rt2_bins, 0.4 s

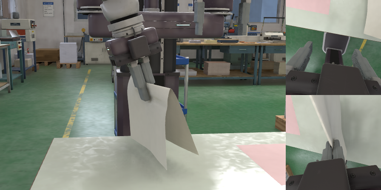R 518 -83 944, -1 30 -95, 22 -93 -30, 6. L 401 103 1070, 0 0 -100, 0 -100 0, 94. Camera 1182 -167 1073, -97 11 -20, 11 99 1

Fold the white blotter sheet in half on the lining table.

0 129 150 141 173 139 104 240 128 128 128 128 128 128 0
